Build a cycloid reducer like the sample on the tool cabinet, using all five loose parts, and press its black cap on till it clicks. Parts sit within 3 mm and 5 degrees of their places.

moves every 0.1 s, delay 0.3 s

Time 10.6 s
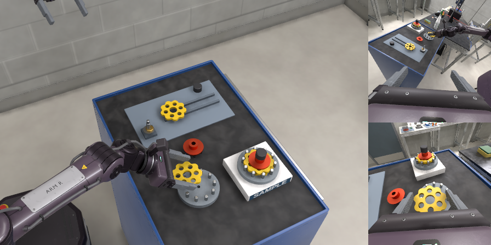C550 R509746407581557514517500401083e409690335 L417698515550554432433475430110e311689576

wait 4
R499498501
hold
hold
hold
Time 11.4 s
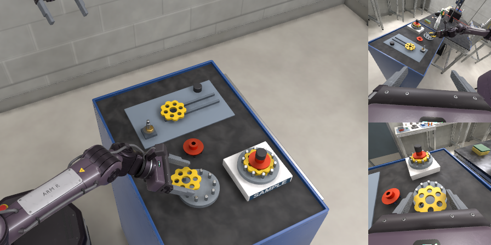C550 R508747404581558511514500401083e408690334 L417698515550554432433475430110e311689576

R510500502
R520502503
R519505503
R512507502
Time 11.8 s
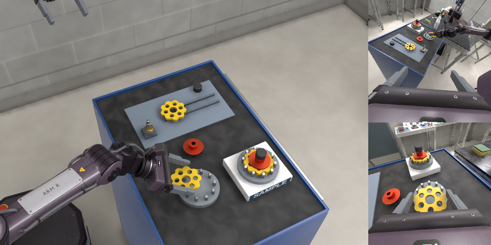C550 R509747405581557512514500401083e408690334 L417698515550554432433475430110e311689576

R505508501
R500508500
R498508500e504499503
R499508500
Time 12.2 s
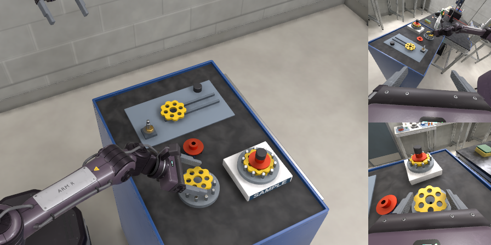C550 R517750406581558511514500401083e413692338 L417698515550554432433475430110e311689576

R499507500
R499507499
R499503499
hold
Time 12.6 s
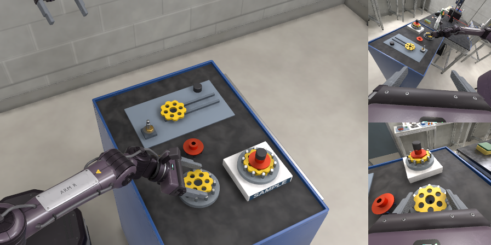C550 R517754406581557512514500401083e414692339 L417698515550554432433475430110e312689576

hold
R499499500500500500512
hold
hold
hold
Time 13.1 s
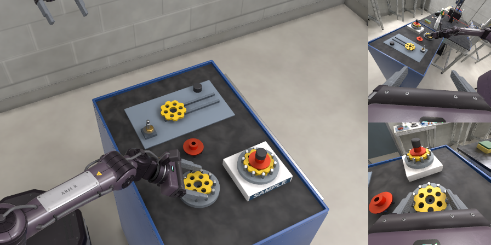C550 R517755406581558512514500401083e414692339 L417698515550554432433475430110e311689576

hold
hold
R495487502500499500500
R489476507500497500460
R477477517500495500460
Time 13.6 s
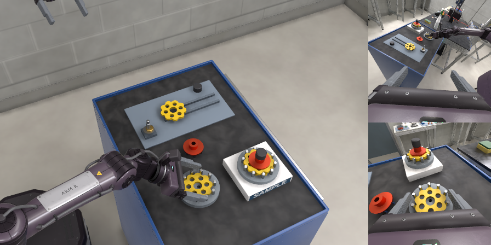C550 R517755406581558512514500401095e414692339 L417698515550554432433475430110e311689576

R466484527499492500460
R463488532499491500500
R464491534500491500500
R464492534500491500469
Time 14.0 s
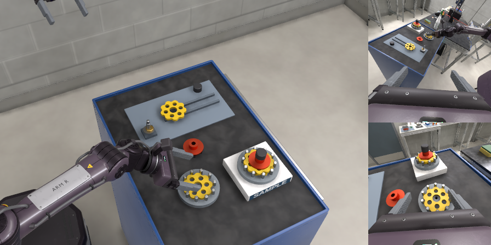C550 R509747412580558516520500402095e412691337 L417698515550554432433475430110e312689576

R464492534500491501500
R463491535500490501500
R463492535500490500500
R466497537500490500500e514500510
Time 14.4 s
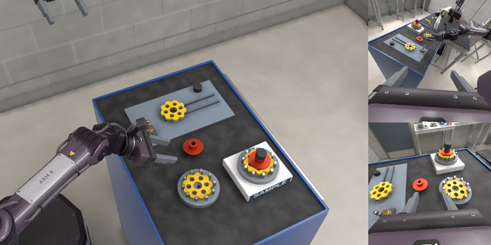C550 R493743427577558527534499406055e411690336 L417698515550554432433475430110e311689576

R471505537500490501500
R481512533500491501500
R490517525500493501500
R496515517500495500500
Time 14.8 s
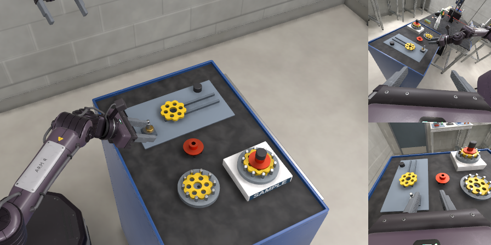C550 R478741443572558538548499412050e414690339 L417698515550554432433475430110e311689576

R499510509500496500500
R499504503
hold
R499499500
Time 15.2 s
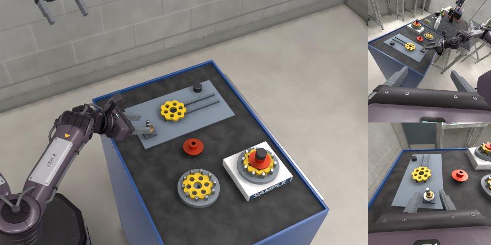C550 R474748453567559545556499417050e420693344 L417698516550554432433475430110e312689576

hold
hold
R499500499
R501502501501500500478
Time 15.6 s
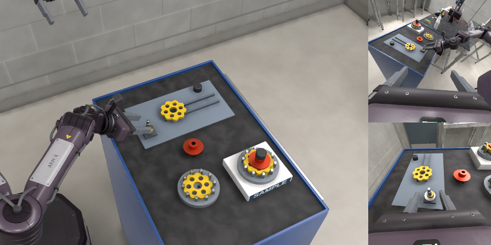C550 R474749454566559546557500418050e420694345 L417698515550554432433475430110e312689576

R504507504
R506509505
R507507504
R505505504
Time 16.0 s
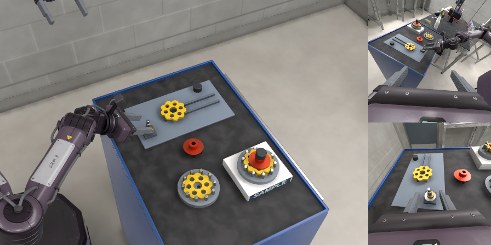C550 R475750455566559546557500418050e420694345 L417698515550554432433475430110e312689576

R504503503
R502501501
R501500500
hold
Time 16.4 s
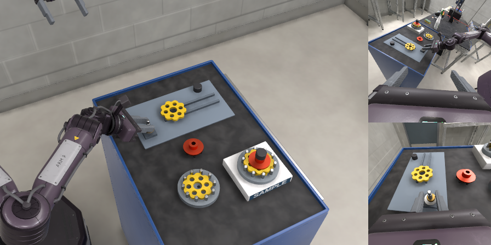C550 R478753457566559546557500418028e423696347 L417698515550554432433475430110e312689576

hold
R499499499500500499472
hold
R499499499500500500500
hold
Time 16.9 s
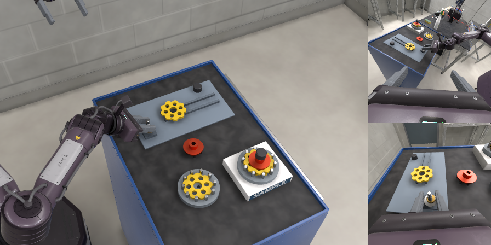C550 R478753457566559546557500418028e423696348 L417698515550554432433475430110e312689576

hold
hold
hold
hold
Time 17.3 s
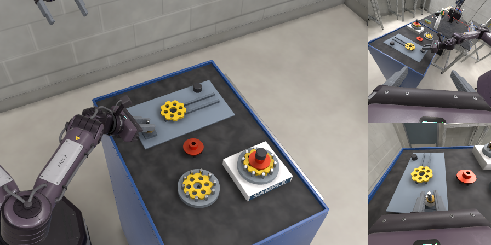C550 R478753457567559546557500418014e423696348 L417698515550554432433475430110e312689576

R499495499
R499488499
R499483500
R499480500
R499482499
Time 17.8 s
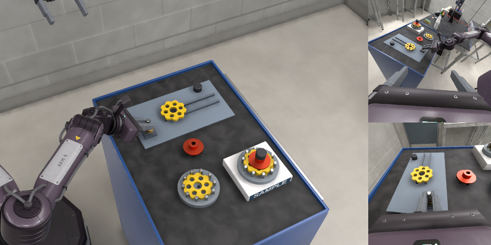C550 R478753457567559546557500418011e423696348 L417698515550554432433475430110e312689576

R499487499
R499492500
hold
R499499499
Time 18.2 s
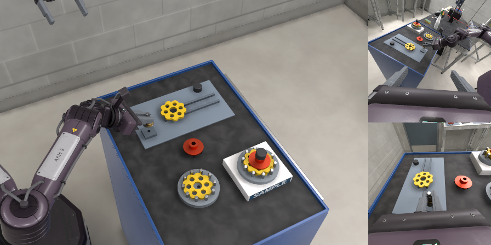C550 R478745457567559546557500418011e423694348 L417698515550554432433475430110e312689576

hold
hold
hold
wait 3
R507495487500499500500
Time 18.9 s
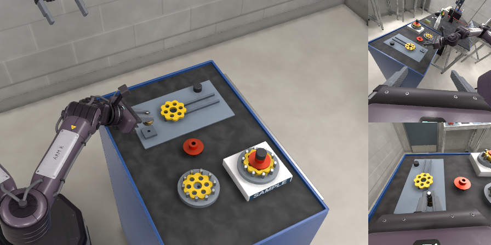C550 R478743457567559546557500418011e423693348 L417698515550554432433475430110e312689576

R517492475500498500500
R524492465500497500500
R527494460500496500500
R529495458501495500500
R530496459500496500500
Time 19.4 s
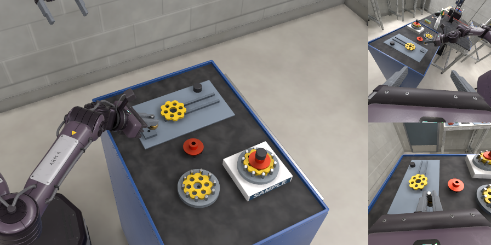C550 R484741450565559547559500419011e420692344 L417698516550554432433475430110e312689576

R530496459500496499500
R529497459500496499500
R529498458500496500500
R528499460500496500500
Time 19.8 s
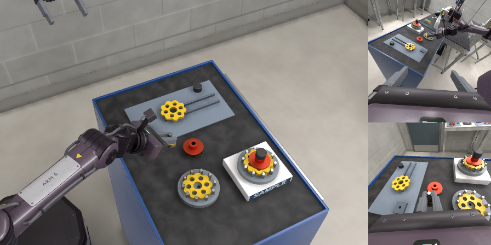C550 R497740432562559552564500423011e410689336 L417698515550554432433475430110e312689576

R524506466500497500500
R518512474500497500500
R511512483
R506508490500499499500
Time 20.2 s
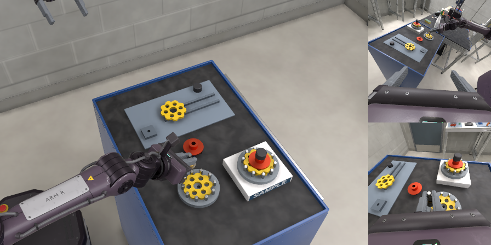C550 R511740414559559556569500427011e407689334 L417698515550554432433475430110e312689576

R502503496
R499500499
hold
hold
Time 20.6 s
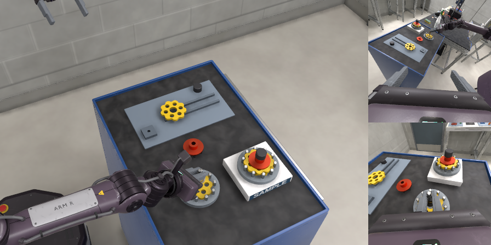C550 R516745407557559558571500430011e408690335 L417698515550554432433475430110e312689576

hold
hold
hold
R499498501
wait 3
R498506500e503498501
R498512500
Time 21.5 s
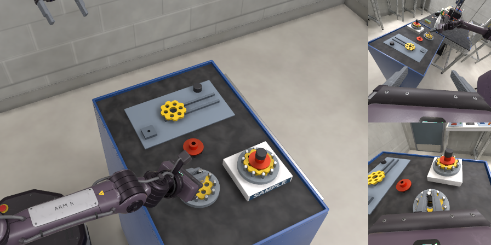C550 R516745407557559557571500429011e409690335 L417698515550554432433475430110e312689576

R500511500500500500500
R499510500
R499507500
R498505500
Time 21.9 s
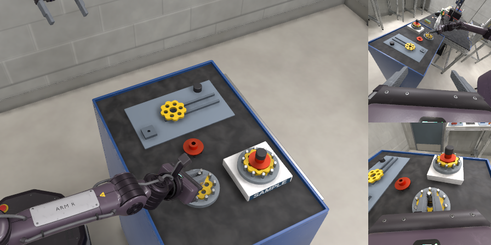C550 R516748407557559557571500430011e409690335 L417698515550554432433475430110e311689576

R498505500
R498505500
R499502500
R499500500
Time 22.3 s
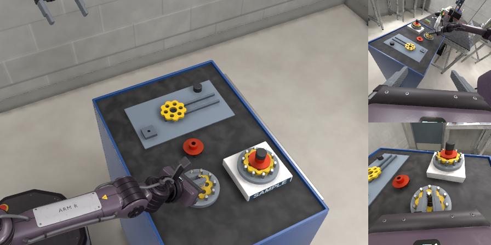C550 R516752408557559557571500430011e410690335 L417698515550554432433475430110e311689576

hold
hold
R498499500500500500521
hold
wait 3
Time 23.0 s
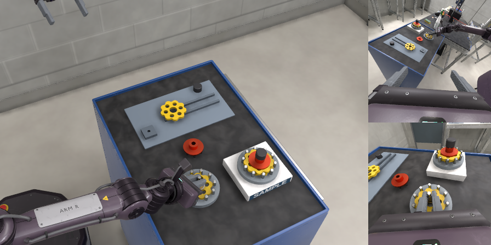C550 R516753408557559557571500430011e410691336 L417698515550554432433475430110e311689576

hold
R499499500
hold
hold
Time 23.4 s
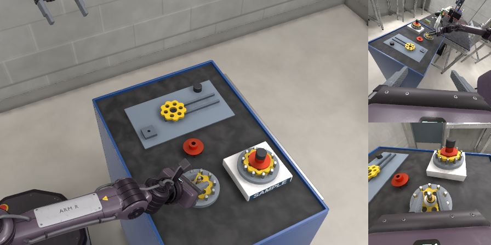C550 R516753407557559557571500429032e410691336 L417698515550554432433475430110e311689576

R491487496
R483474494500501500540
R481465505500504500540
R482464522500507500540
R483478536499508501540
R484495546499508501540
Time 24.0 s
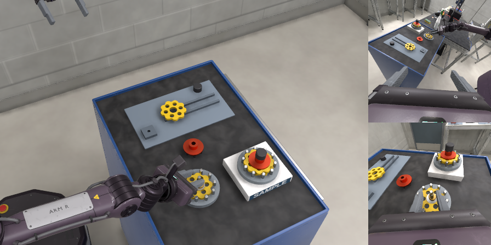C550 R512746406558559556570500428032e406689333 L417698515550554432433475430110e312689576

R484505549500507500540
R482509548500507500529
R481509547500508500500e529504522
R482508547500507500500e532504528
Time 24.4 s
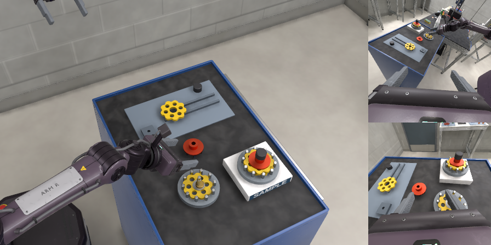C550 R504739423564560549561500420086e407688334 L417698515550554432433475430110e311689576

R483508548500507501500e534509534
R483510548499507501500e535511540
R485510548499507500500e534510546
R488510546500508500500
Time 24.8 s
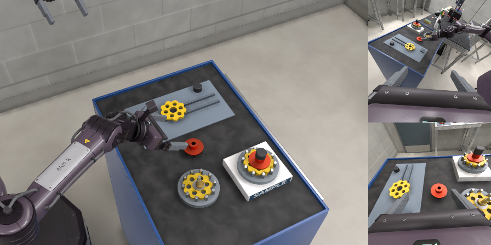C550 R496744444568560541551500414108e419690343 L417698515550554432433475430110e311689576

R494510541500507501500
R500509534500505501500
R503506524500504500500
R504504514
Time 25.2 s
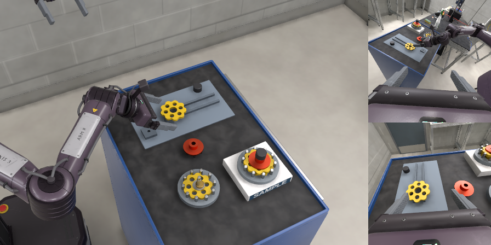C550 R491748466572561533541500409108e433695362 L417698516550554432433475430110e311689576

R502501505500501500500
hold
R499499498
hold
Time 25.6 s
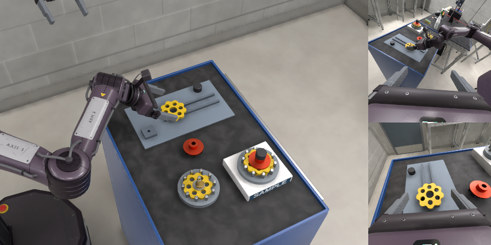C550 R492751476573562528536500407108e439699377 L417698516550554432433474430110e312689576

hold
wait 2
R500499497
hold
hold
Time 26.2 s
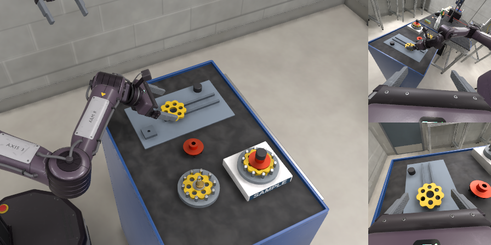C550 R492751476573562528536500407108e439699377 L417698516550554432433474430110e311689576

hold
R504506502500500500492
R508512504
R508513503
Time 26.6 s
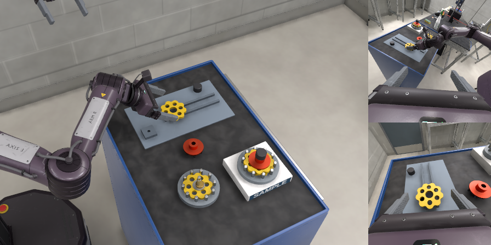C550 R493751475573562528536500407108e439699377 L417698515550554432433475430110e311689576

R505510502
R502507501
R501505500
hold
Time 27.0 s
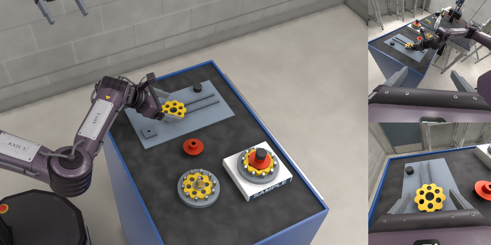C550 R496756477573562528536500407100e439700379 L417698516550554432433474430110e311689576

hold
hold
R500500498500500500475
hold
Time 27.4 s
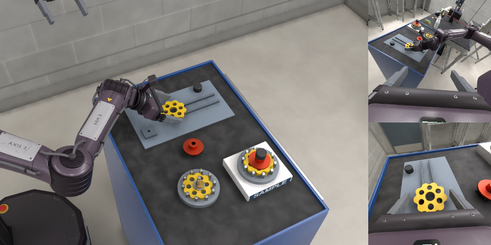C550 R497758477573562528536500407100e439701380 L417698516550554432433475430110e312689576

hold
hold
hold
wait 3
R499493499500500500490
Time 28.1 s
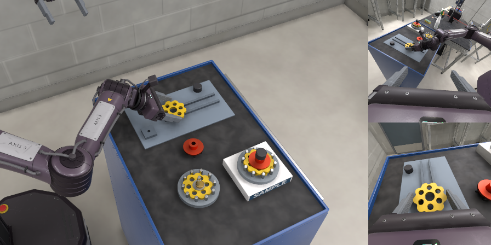C550 R497758477573562528536500407083e439701379 L417698516550554432433475430110e312689576

R499482499
R499477499
R499480499
R499487499
R499494499
